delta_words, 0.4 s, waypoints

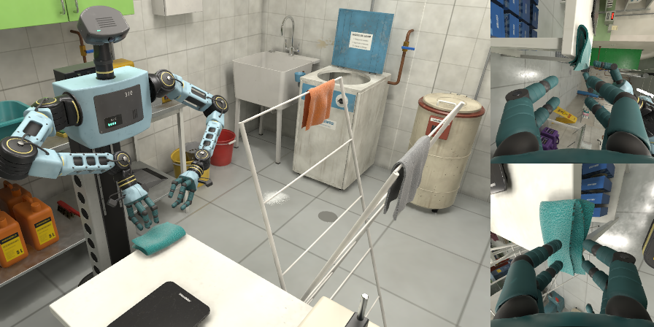R -308 795 1042, 44 82 -35, -64 57 51, 29, tips 19 -22 131, 19 23 131, -19 23 131, -19 -23 131. L -235 808 1194, -34 31 -89, -10 -95 -29, 40, tips 19 28 132, 19 -28 131, -19 -28 131, -19 28 131. Camera 1701, 1 48 88, 100 -2 0

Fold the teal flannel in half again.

R right 24 up 14 near 20 tipaway 12 tipleft 15 close 7t500502500i500497500m500497500r500503500 L right 1 down 1 away 1 open 1i500499500m500500500r500500500
